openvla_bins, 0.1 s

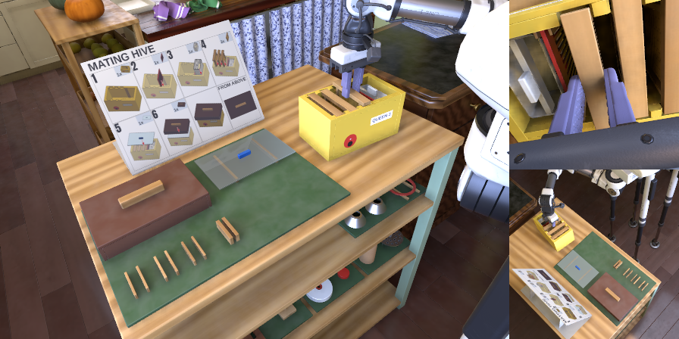R 245 -201 917, 7 74 67, -89 35 -29, 21. Base. Camera 594, -9 -76 -64

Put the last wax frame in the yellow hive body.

129 129 128 128 128 128 0 128 128 128
